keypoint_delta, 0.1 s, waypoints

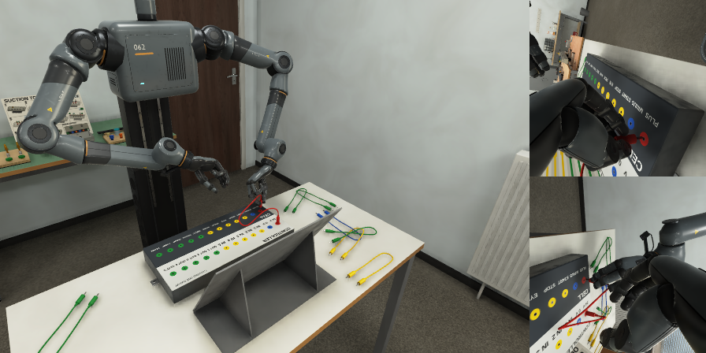R -151 559 986, 64 67 -38, 51 0 86, 35, tips 16 21 124, 26 72 124, 6 72 124, -13 40 67. L -6 663 1060, 22 85 -47, 92 -2 40, 5, tips 17 -35 124, 24 -57 125, 6 -55 126, -14 -42 57. Base. Camera 763, 1 46 89, 100 -2 0

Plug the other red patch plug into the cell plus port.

R500501501497500495502500503t500500500i500500500m500500500r500500500 L496508510501487479509486482t501489496i500505498m500506498r500501501 B500500500
